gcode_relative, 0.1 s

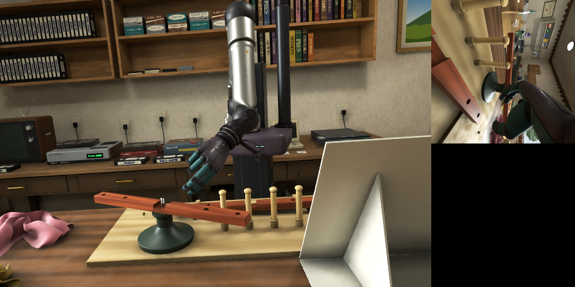R 567 -9 105, 21 -73 -65, 96 27 0, 47, tips 15 16 124, 24 78 125, 6 78 126, -10 40 66, -21 39 59. Base. Camera 1226 305 348, -92 -34 -19, -33 94 -7

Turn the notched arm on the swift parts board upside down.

G91 G1 X-1.0 Y-0.4 Z-0.4 A0.0 B-0.1 C0.3 S46.9
